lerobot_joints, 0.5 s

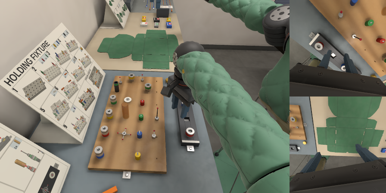R joints 53 90 -25 115 -78 115 -153, 528 -613 273, 0 0 -100, 0 -100 0, 110. L joints 95 27 -92 120 94 -88 110, 582 -52 66, 0 1 -100, 29 -96 -1, 41. Torso joints 581. Base. Camera 798 336 516, -17 -72 -67, -98 22 1
{"right_j1.pos": 52.6, "right_j2.pos": 90.0, "right_j3.pos": -25.1, "right_j4.pos": 114.7, "right_j5.pos": -78.0, "right_j6.pos": 114.6, "right_j7.pos": -152.7, "right_grip.pos": 100, "left_j1.pos": 95.0, "left_j2.pos": 26.5, "left_j3.pos": -92.4, "left_j4.pos": 120.3, "left_j5.pos": 93.7, "left_j6.pos": -87.8, "left_j7.pos": 110.3, "left_grip.pos": 37, "t1.pos": 580.6, "forward.pos": 0.0, "left.pos": 0.0, "turn_left.pos": 0.0}

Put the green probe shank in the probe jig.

{"right_j1.pos": 52.6, "right_j2.pos": 90.0, "right_j3.pos": -25.1, "right_j4.pos": 114.9, "right_j5.pos": -77.9, "right_j6.pos": 114.6, "right_j7.pos": -152.4, "right_grip.pos": 100, "left_j1.pos": 94.7, "left_j2.pos": 13.0, "left_j3.pos": -91.3, "left_j4.pos": 106.5, "left_j5.pos": 93.8, "left_j6.pos": -88.2, "left_j7.pos": 89.1, "left_grip.pos": 37, "t1.pos": 580.8, "forward.pos": 0.0, "left.pos": 0.1, "turn_left.pos": 0.0}
